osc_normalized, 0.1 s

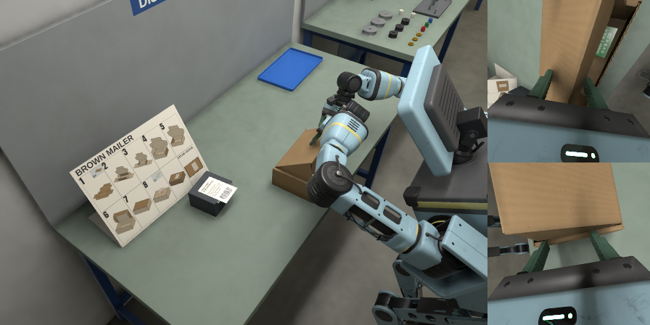R 567 -139 95, -1 51 -86, 100 3 0, 79. L 544 -2 144, 43 2 -90, -90 -3 -43, 59. Base. Camera 179 958 1102, 41 -56 -72, -82 -58 -2

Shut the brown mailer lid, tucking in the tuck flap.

[0.000, 0.000, 0.000, 0.000, 0.000, 0.000, -0.44, -0.019, 0.000, -0.033, 0.000, 0.000, 0.000, -0.06, 0.000, 0.000, 0.000]
